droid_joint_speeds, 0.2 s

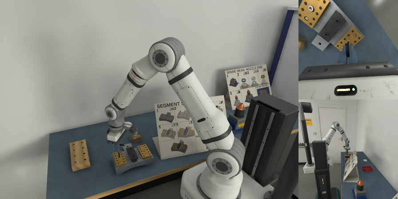R joints 58 31 114 0 34 169, 317 -407 115, 1 -1 -100, 73 69 0, 5. Torso joints 588. Base. Camera 543 343 806, -41 -78 -47, -88 47 0

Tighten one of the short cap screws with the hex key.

[0.00, -0.04, -0.03, -0.01, 0.08, -0.28, 1.00, 0.000, 0.000, 0.000, 0.00]
